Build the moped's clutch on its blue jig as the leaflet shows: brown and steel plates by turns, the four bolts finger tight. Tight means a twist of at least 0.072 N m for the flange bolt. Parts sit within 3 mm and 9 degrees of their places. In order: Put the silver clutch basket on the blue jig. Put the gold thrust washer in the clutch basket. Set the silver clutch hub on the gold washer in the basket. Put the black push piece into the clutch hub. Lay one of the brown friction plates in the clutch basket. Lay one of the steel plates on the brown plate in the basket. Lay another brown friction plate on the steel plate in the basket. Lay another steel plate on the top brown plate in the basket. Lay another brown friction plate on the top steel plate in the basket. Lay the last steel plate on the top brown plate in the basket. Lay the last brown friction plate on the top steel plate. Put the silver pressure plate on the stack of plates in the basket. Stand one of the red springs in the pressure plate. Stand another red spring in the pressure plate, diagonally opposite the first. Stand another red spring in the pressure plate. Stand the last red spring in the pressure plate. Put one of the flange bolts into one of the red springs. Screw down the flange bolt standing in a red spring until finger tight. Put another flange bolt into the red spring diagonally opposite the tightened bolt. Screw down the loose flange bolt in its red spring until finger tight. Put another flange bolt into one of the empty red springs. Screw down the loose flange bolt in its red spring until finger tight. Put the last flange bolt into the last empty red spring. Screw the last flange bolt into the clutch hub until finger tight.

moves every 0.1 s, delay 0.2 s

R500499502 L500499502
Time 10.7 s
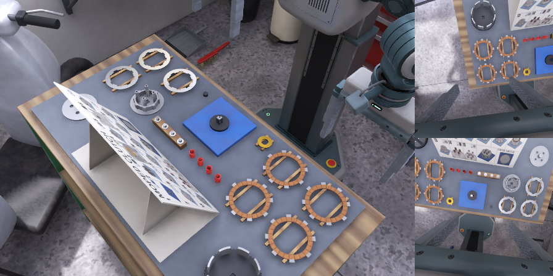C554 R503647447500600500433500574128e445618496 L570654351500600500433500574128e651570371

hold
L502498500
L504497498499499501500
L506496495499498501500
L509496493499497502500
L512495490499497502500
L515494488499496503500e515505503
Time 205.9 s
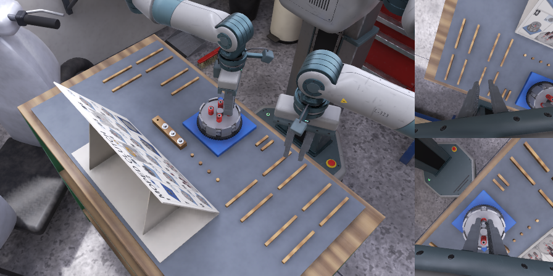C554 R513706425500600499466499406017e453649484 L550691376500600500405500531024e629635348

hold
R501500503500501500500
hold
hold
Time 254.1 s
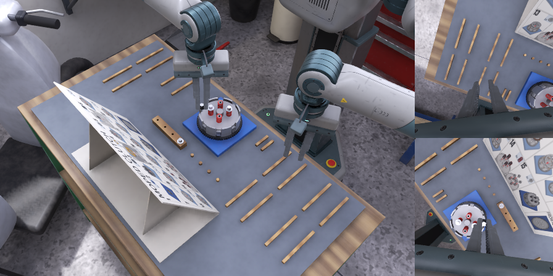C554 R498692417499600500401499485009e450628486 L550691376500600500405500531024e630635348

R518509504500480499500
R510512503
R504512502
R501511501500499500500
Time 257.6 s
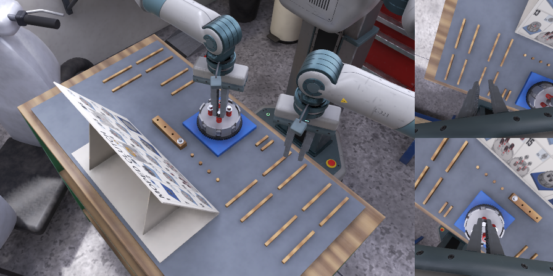C554 R506702418500600500413500549009e452637483 L550691376500600500405500531024e630635348

R500499502500575500500
R500499502500575500500
R500499502500576500500
R500499502500576500500
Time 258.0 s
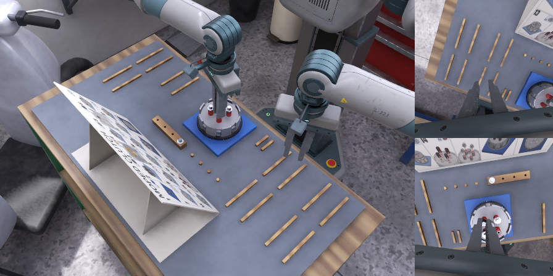C554 R506702418500600500478500597009e452639484 L550691376500600500405500531024e630635348

R500499501499576500500
R500499501499575500500
R500499501500575500500
R500499501500575500500
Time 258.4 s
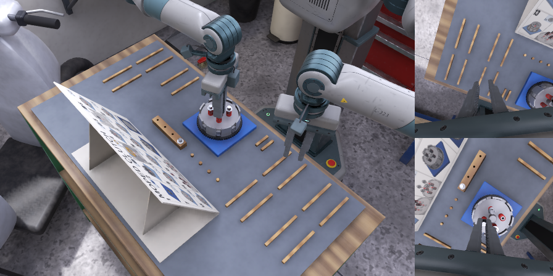C554 R506702418500600500558500581009e452641484 L550691376500600500405500531024e629635348

R500499501500575500500
R500499501499575500500
R500499501499575500500
R500499501499575501500
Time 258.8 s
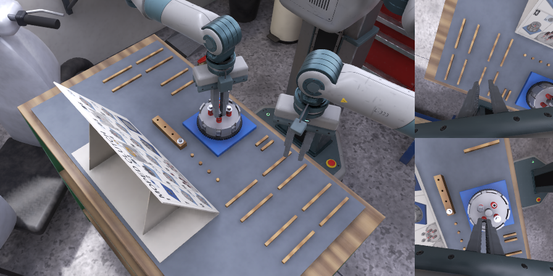C554 R506702418500600500599500512009e453644484 L550691376500600500405500531024e629635348

R500500501500576501500
R500500501500576500500
R500499500500576500500
R500499500499575500500
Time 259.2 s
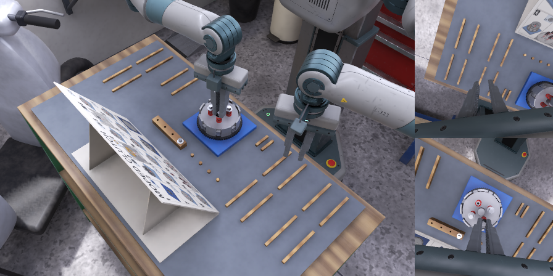C554 R506702418500600500575500434009e454647484 L550691376500600500405500531024e630635348

R500499501500575501500
R500499501500575501500
R499500501500575500500
R499500501499559500500
